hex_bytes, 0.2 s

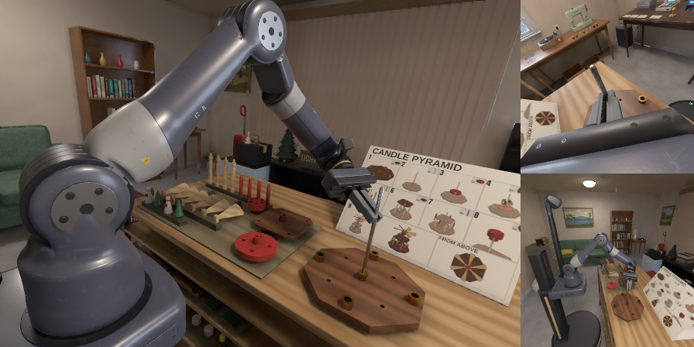R 252 228 492, 35 47 -81, -92 0 -40, 7. Base. Camera 1287, 2 30 95, 100 -7 0

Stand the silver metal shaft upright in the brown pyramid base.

7FD7F7805800800800B11800800800
